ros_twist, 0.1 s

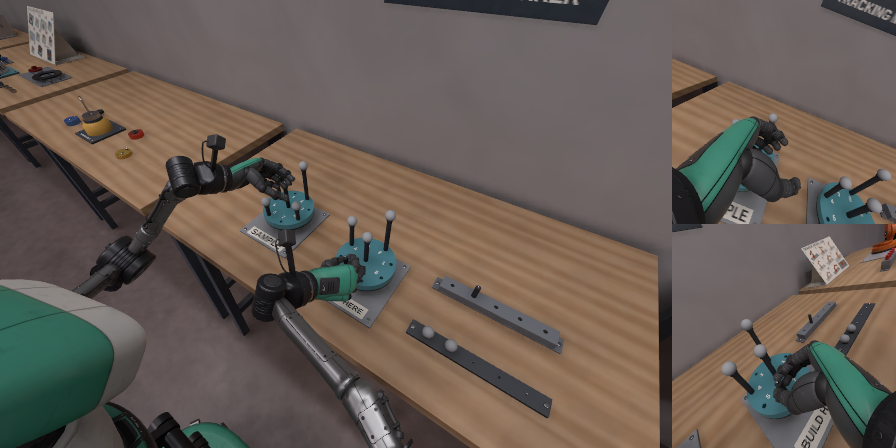R 621 -104 102, 75 36 -55, 43 -90 0, 7, tips 14 35 124, 24 55 126, 7 57 125, -10 42 56, -22 42 51. L 658 94 199, 42 -70 -58, -85 -52 1, 52, tips 15 -14 125, 21 -80 126, 4 -81 125, -12 -81 122, -27 -83 109. Base. Camera 273 -346 652, 56 43 -71, 59 -81 -3

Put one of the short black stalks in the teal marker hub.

right_twist: {linear: {x: 0.000, y: 0.000, z: 0.000}, angular: {x: 0.00, y: 0.00, z: 0.00}}
right_gripper: {position: 0.000}
right_thumb: {thumb_x: 0.000, thumb_y: 0.000, thumb_z: 0.000}
right_index: {index_x: 0.000, index_y: 0.000, index_z: 0.000}
right_middle: {middle_x: 0.000, middle_y: 0.000, middle_z: 0.000}
right_ring: {ring_x: 0.000, ring_y: 0.000, ring_z: 0.000}
right_little: {little_x: 0.000, little_y: 0.000, little_z: 0.000}
left_twist: {linear: {x: 0.000, y: 0.000, z: 0.000}, angular: {x: 0.00, y: 0.00, z: 0.00}}
left_gripper: {position: 0.052}
left_thumb: {thumb_x: 0.000, thumb_y: 0.000, thumb_z: 0.000}
left_index: {index_x: 0.000, index_y: 0.000, index_z: 0.000}
left_middle: {middle_x: 0.000, middle_y: 0.000, middle_z: 0.000}
left_ring: {ring_x: 0.000, ring_y: 0.000, ring_z: 0.000}
left_little: {little_x: 0.000, little_y: 0.000, little_z: 0.000}
cmd_vel: {linear: {x: 0.000, y: 0.000}, angular: {z: 0.00}}
